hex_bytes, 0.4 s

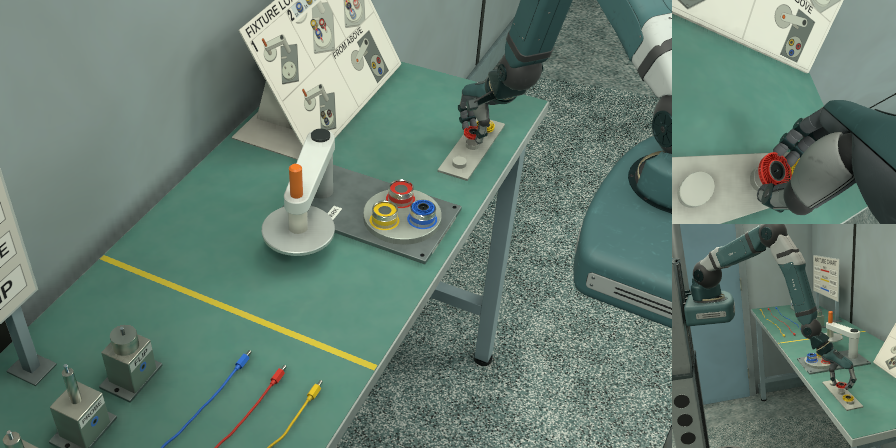R 270 1093 1522, 0 100 0, -33 0 94, 33, tips 15 22 125, 21 70 125, 4 69 125. Base. Camera 1989, 0 66 75, 100 1 0

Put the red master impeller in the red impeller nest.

7FC812720800800800CF4800800800800800800800800800800800800
